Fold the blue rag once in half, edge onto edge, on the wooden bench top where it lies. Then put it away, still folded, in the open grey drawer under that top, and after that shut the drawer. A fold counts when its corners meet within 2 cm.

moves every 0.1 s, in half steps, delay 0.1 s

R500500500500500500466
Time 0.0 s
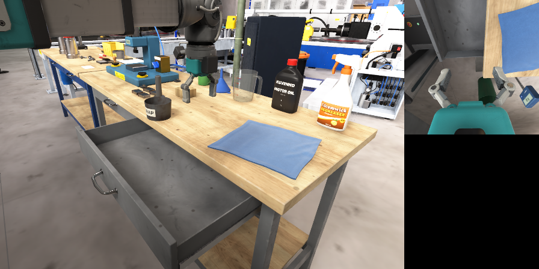C527 R500545389500600500578500563070e484496370

R499500502500510500500
R498500504500528500500
R499500506500546500500
R498500508500560500500
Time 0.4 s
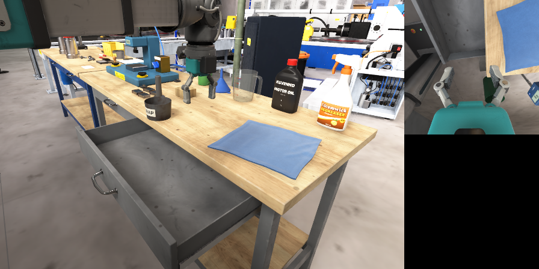C527 R499545390500600500586500551057e484496370

R497500510500566500500
R495500509500568500500
R498500508500570500500
R498500508502568501500
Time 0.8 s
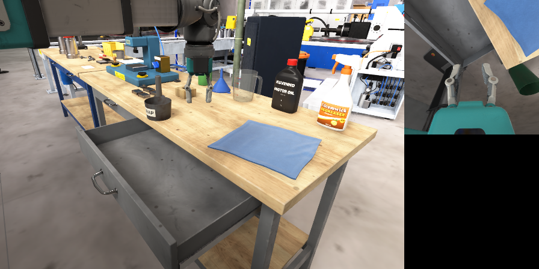C527 R499545392500600499600500504036e483496372

R498500508502568501500
R498500508500568500500
R498500508500560500500
R499500506500546500500
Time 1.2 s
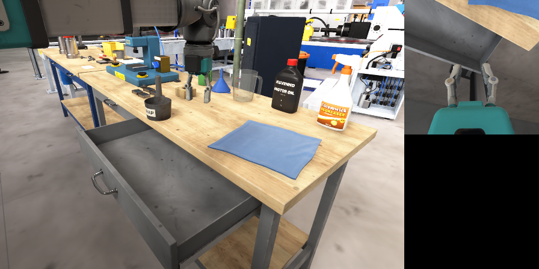C527 R498545393500600500589500455036e483496374

R498500504500528500500
R499500502500512500500
R500500500
hold
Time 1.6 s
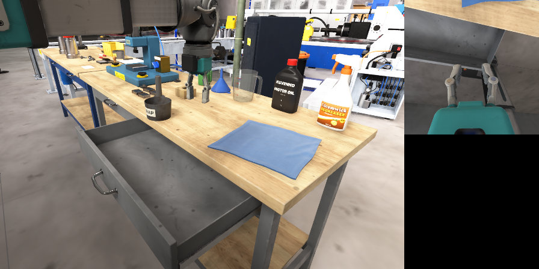C527 R498545394500600500580500440036e483496374

hold
R500504500
R500512500e500512500
R500524500e500524500
R500536500e500536500
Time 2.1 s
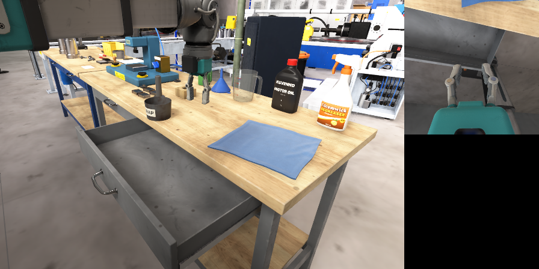C527 R498546394500600500580500440036e483497374

R500548500e500542500
R500558500e500544500
R500558500e500544500
R500558500e500544500
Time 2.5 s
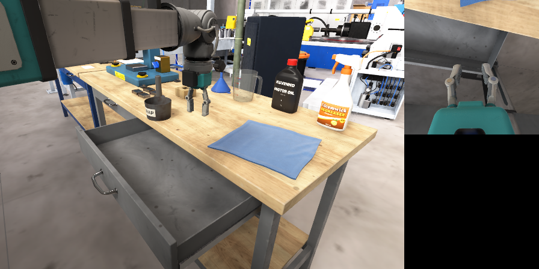C527 R498555394500600500580500440036e483506374

R500556500e500544500
R500558500e500544500
R500556500e500544500
R500558500e500544500
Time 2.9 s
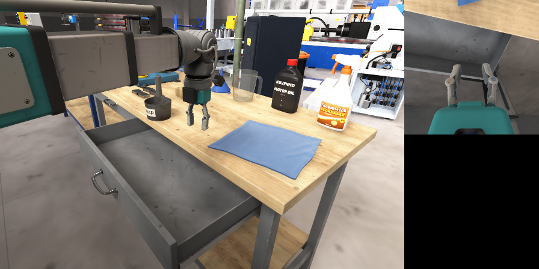C527 R498565394500600500580500440036e483516374

R500558500e500544500
R500556500e500544500
R500558500e500544500
R500556500e500544500
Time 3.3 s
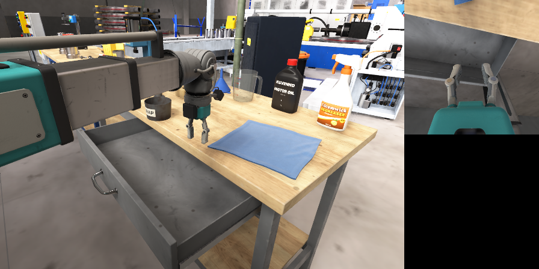C527 R498575394500600500580500440036e483526374

R500552500e500544500
R500544500e500544500
R500530500e500530500
hold
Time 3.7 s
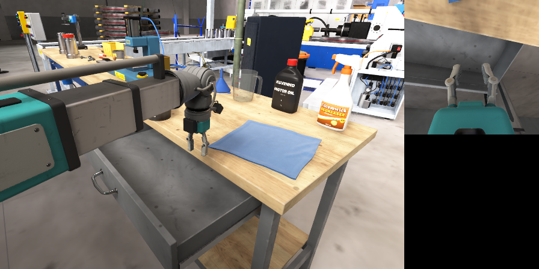C527 R498585394500600500580500440036e483536374

hold
hold
hold
R517500523
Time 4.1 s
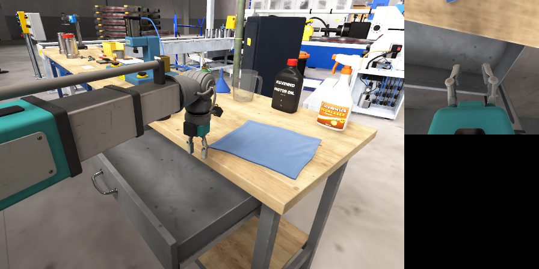C527 R498586394500600500580500440036e483537374

R537500549
R557502573
R564500584500502500500
R568500590
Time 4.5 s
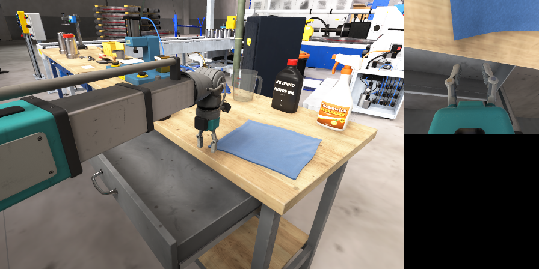C527 R507586406500600500580500440036e490537384

R570500591
R570500591
R570500591
R570500591
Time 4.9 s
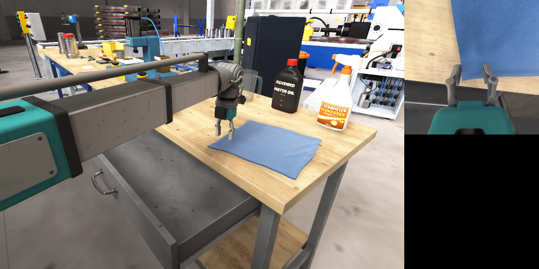C527 R522586425500600500579500439036e505537403

R570500591500502500500
R570500591
R570500591
R568500590
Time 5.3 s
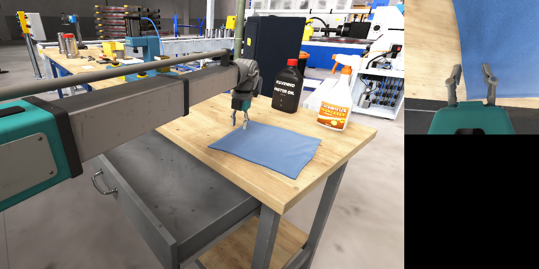C527 R538586445500600500579500438036e520537424

R567500587
R555500572
R540500553501502498500
R520500526
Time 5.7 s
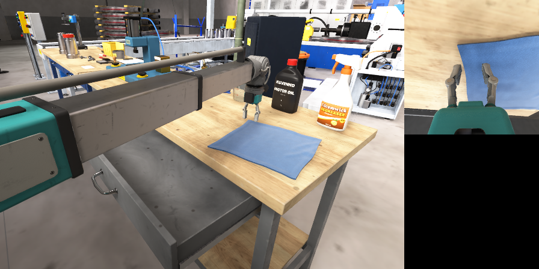C527 R551586462500600500579500438036e534537442

hold
hold
R498498499
hold
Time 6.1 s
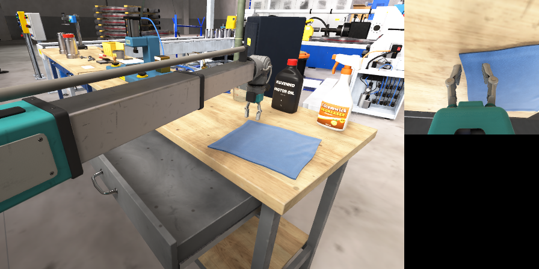C527 R552586464500600500578500438036e537538445

R504498505
R510498507
R509500505
hold
R500500500
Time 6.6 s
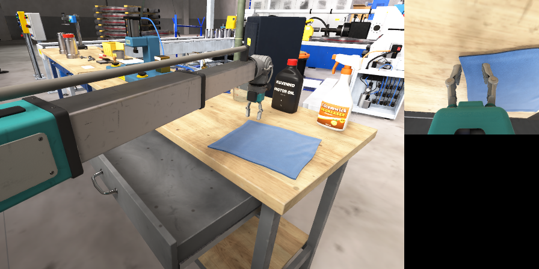C527 R554586465500600500578500438036e538537446

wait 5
R500502500
R500504500
R500506500
R500506500
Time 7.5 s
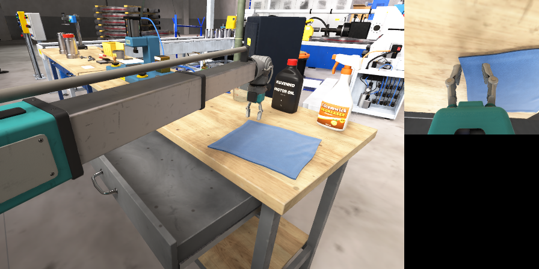C527 R554587465500600500578500438036e538538446

R500506500
R500508500
R500508500
R500510500
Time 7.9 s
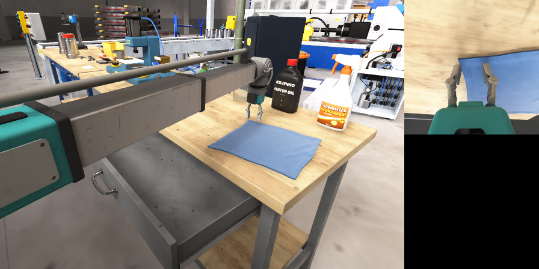C527 R554588465500600500578500438036e538539446

R500510500
R500510500
R500508500
R500508500
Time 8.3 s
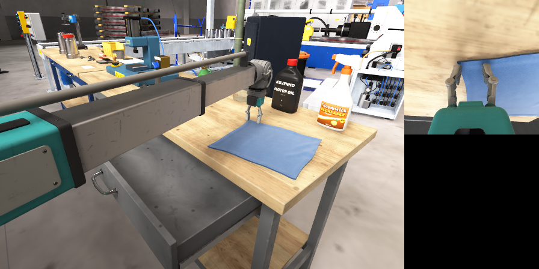C527 R554591465500600500578500438036e538542446

R500510500
R500498500e500498500
hold
hold
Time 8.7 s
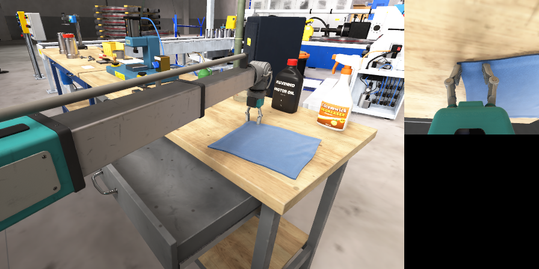C527 R554591465501600500578499438036e538543446

hold
hold
R505500496511500492490
R506498492519500485490
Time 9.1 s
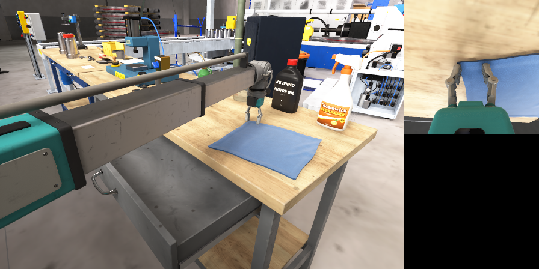C527 R554591465500600500578500438036e538542446

R507496490517500489490
R508498493510500494490
R507498495506500497490
R507498495504500497490
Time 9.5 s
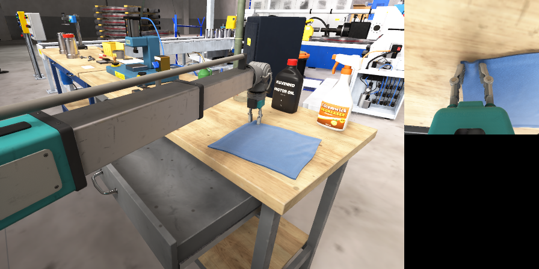C527 R555591464508599510578500438024e536542439

R504500497502500496491
R502500501501500498494
R500500500500500500495
hold
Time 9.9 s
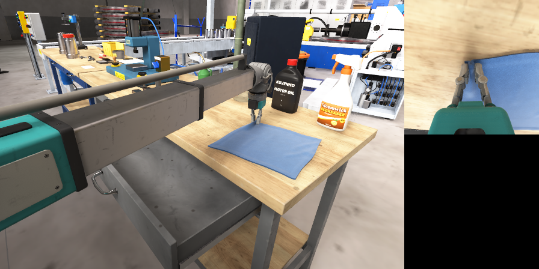C527 R556591463510599513578500438008e535542438

hold
hold
hold
R500498500507500513500
R503496499516500525500
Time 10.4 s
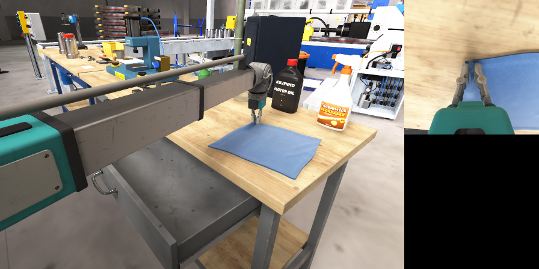C527 R556591463509599513578501438007e535542438

R505494498519500528500
R504490497520500531500
R511482492524498540500
R525470484528496549500
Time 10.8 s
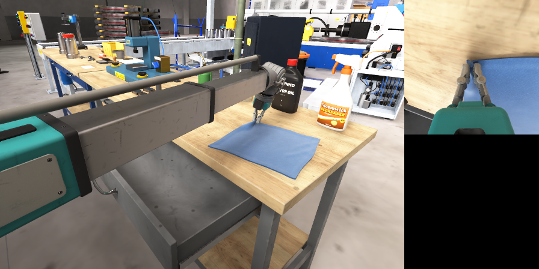C527 R557589462487595527575527440005e544542432

R534458478529496552490
R543448471529494552500
R550442465528492549500
R556436462528492546500
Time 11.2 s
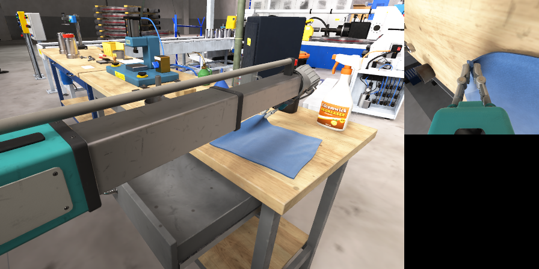C527 R565580457454577544560564452004e565542421

R558434458527494544500
R559436457525496538500
R558442458522496532500
R558452458518498525500
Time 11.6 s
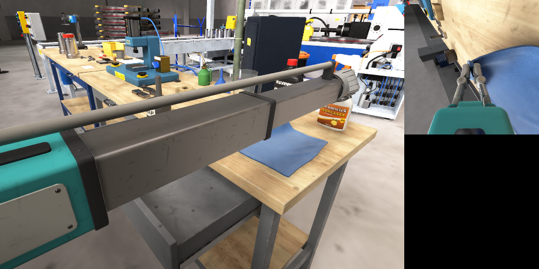C527 R577567448433550554539587469004e587542409

R556468457512500515500
R553484460505500507500
R552508462496500495500
R550530465488500485500
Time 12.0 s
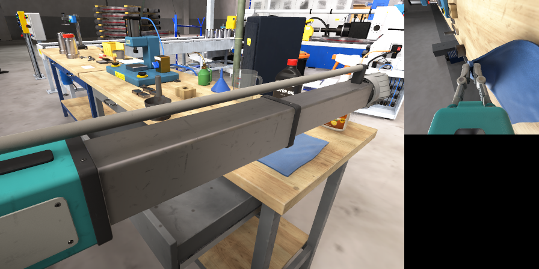C527 R588562440428539557531592476004e602542399

R546550468480500474500
R540564471471500464500
R530572477465500459500
R522570484463500454500
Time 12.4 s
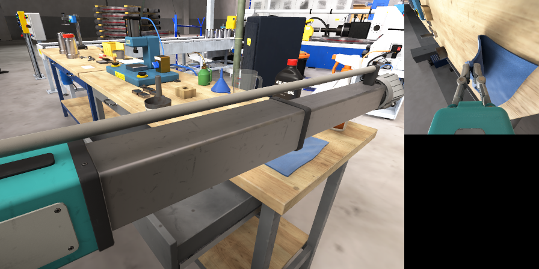C527 R599573432439562549549578461004e607542396

R514566491463500454500
R507554495466500457500
R502532496478500473500
hold
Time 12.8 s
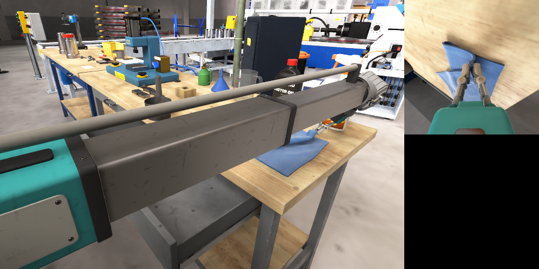C527 R601584431460586532567551446004e600542402

R500502500497500496500
hold
hold
hold
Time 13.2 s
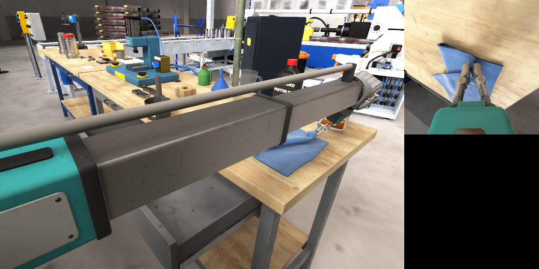C527 R601586430464589528570545444004e598542403

hold
R512502490497500496500
R521504482496500495500
R517502484497500496500
R508500493499500497522
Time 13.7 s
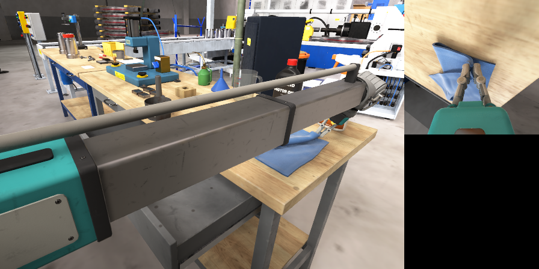C527 R604587428466590527570543444004e599542402

R504500497
hold
hold
R499500502
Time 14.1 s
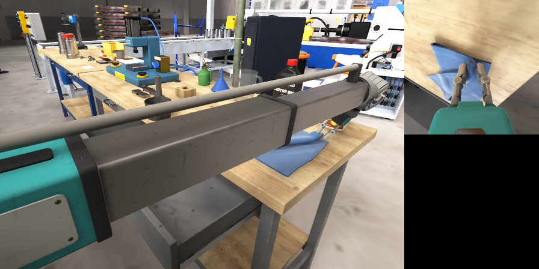C527 R605587427467591527571542444020e600542401

hold
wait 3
R500498500
R500490500e500490500
R500474500e500474500
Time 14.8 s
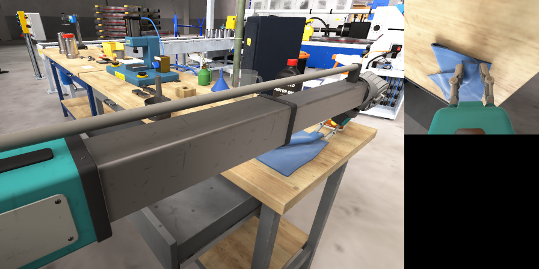C527 R605586428467591527571542444026e600542401

R498460499e500462500
R498456499e500458500
R500466500e500466500
R502482501e502482501
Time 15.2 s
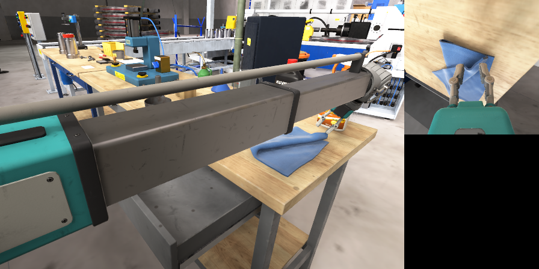C527 R605579427467591527571543444026e600535401

R500496500
hold
hold
hold
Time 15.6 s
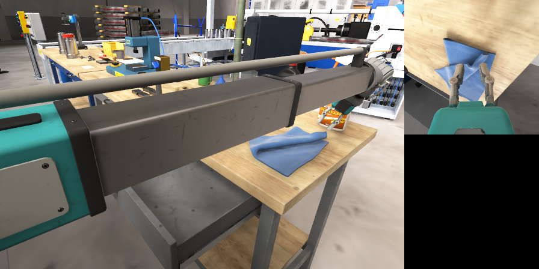C527 R605577427467591527571542444026e600533401

hold
R495500502500500500510
R473496504503508504500
R445494505505516507500
R417492508505522507500
R400494510504526505500
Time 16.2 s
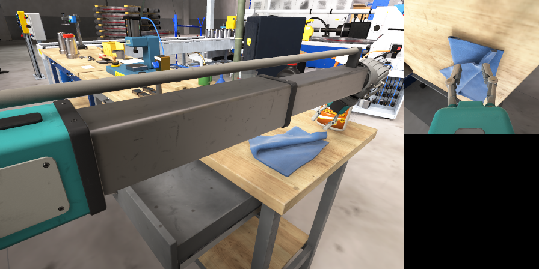C527 R599577428466589530566545440036e594533400

R392496511504528502500
R392498511500530500500
R404508510490526493500
R417518512480522487500
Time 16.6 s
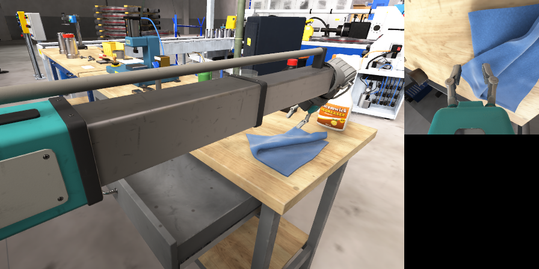C527 R577576431472588538552548429036e571533397

R431522511469518481500
R438522510464516479500
R438518510461516479500
R438512510460516481500
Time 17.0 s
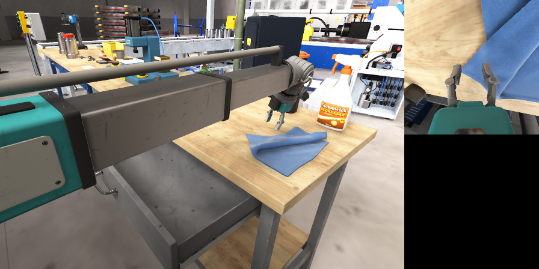C527 R561580433488597522545525414036e548533405

R445504510471514487500
R453500507481512492500
R474500502490508497500
hold
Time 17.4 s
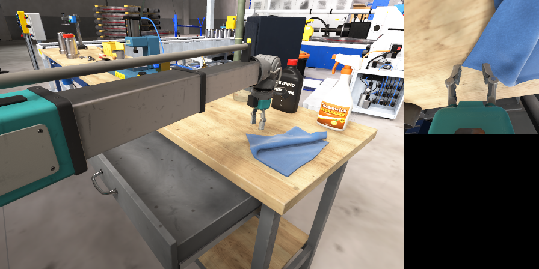C527 R549582435500600501537501407036e532533416

hold
hold
R493500501502510501500
R488500501502518501500
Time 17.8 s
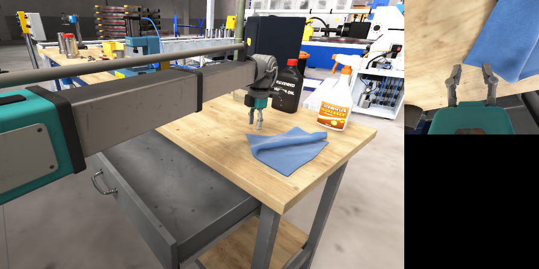C527 R548582435500600499535499406036e531533417

R491500500500512500500
hold
hold
hold
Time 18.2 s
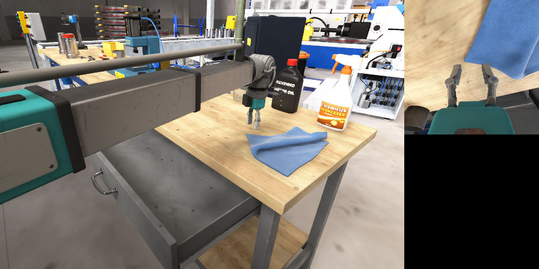C527 R546582435500600500528500404036e530533417

hold
R500502500
hold
R500504500
R500504500
R500504500
